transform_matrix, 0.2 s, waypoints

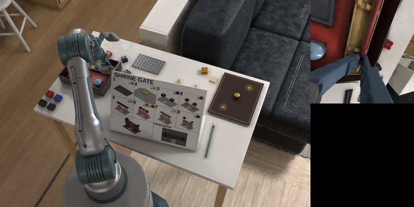R 679 107 51, 32 -12 -94, 87 -34 34, 9. Base. Camera -457 -317 1376, 56 10 -82, 7 -100 -7
matrix: 0.366 0.874 0.319 0.679 0.931 -0.345 -0.122 0.107 0.003 0.341 -0.940 0.051; gripper: 0.009
base: 0.000 0.000 0.000

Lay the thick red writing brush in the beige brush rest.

matrix: 0.366 0.874 0.319 0.679 0.931 -0.345 -0.122 0.106 0.004 0.341 -0.940 0.049; gripper: 0.007
